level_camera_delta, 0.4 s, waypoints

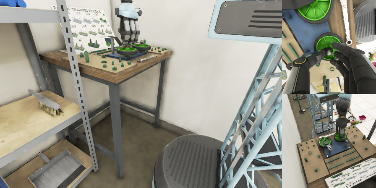R -74 107 813, 0 100 0, 62 0 -78, 26, tips 0 -24 176, 30 16 177, 0 25 178, -30 14 177. Base. Camera 1012, 2 49 87, 100 -3 0

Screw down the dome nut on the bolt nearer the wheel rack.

R500500501500409500502t500497500i500508501m500501500r500510501 B500500500
